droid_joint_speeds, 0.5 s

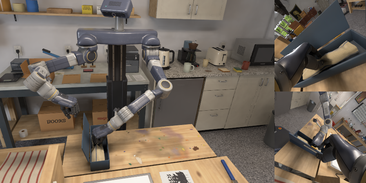R joints 60 80 -76 70 118 -92 -79, 488 -291 237, 0 9 -100, 0 100 9, 5, tips 15 32 125, 16 61 125, 6 44 74, -10 40 66, -22 39 60. L joints -1 61 -86 53 102 -40 -54, 487 -177 46, 0 -19 -98, -4 98 -19, 0, tips 15 -39 123, 17 -54 124, 6 -45 62, -10 -43 56, -22 -42 51. Torso joints 671. Base. Camera 1336 -169 777, -87 21 -44, 21 98 5

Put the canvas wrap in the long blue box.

[0.00, 0.00, 0.00, 0.00, 0.00, 0.00, 0.00, 0.95, 0.000, 0.000, 0.000, 0.000, 0.000, 0.000, 0.000, 0.000, 0.000, 0.000, 0.000, 0.000, 0.000, 0.000, 0.000, 0.00, -0.06, 0.06, -0.03, 0.04, 0.02, -0.11, 1.00, 0.000, 0.000, 0.000, 0.000, 0.000, 0.000, 0.000, 0.000, 0.000, 0.000, 0.000, 0.000, 0.000, 0.000, 0.000, 0.000, 0.000, 0.000, 0.000]
